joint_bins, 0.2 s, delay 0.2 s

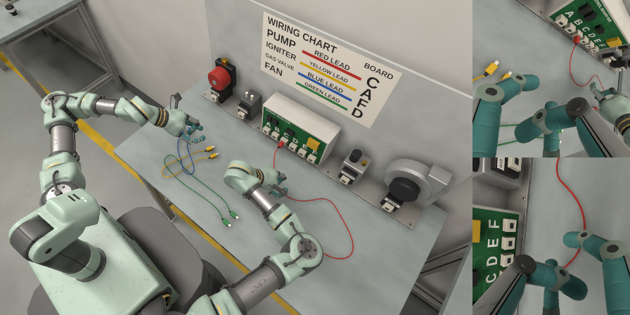R joints 76 17 -85 104 85 -139 -24, 594 -88 964, 65 -31 -69, -62 30 -72, 36, tips 0 28 102, 22 12 146, -21 12 146. L joints 83 71 -77 132 83 -64 -125, 505 233 1062, 64 -40 -66, 57 -33 75, 36, tips 0 -29 102, 21 -12 147, -21 -12 147. Torso joints 377. Base. Camera 163 -315 1896, 35 39 -85, 71 -71 -3

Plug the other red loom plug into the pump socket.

144 126 102 120 163 140 168 64 128 128 128 128 128 128 128 128 128 130 124 129 122 140 130 112 64 128 128 128 128 128 128 128 128 128 127 128 128 128
